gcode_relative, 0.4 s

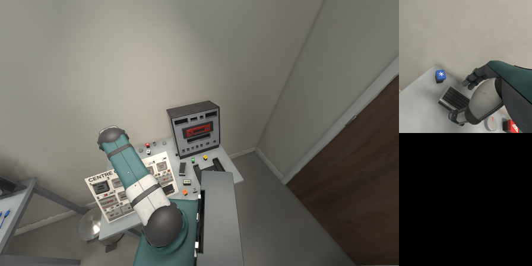R 587 -488 100, 13 17 -98, 48 -87 -9, 58, tips 16 13 124, 21 84 125, 4 87 125. Base. Head -86 45. Camera -55 91 902, 4 -71 -70, -100 -6 0

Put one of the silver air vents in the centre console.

G91 G1 X-6.0 Y-17.4 Z-14.9 A-3.4 B-1.6 C0.4 S63.4
M100 (thumb) 0.2 -3.5 0.1
M100 (middle) 0.0 -1.5 0.0
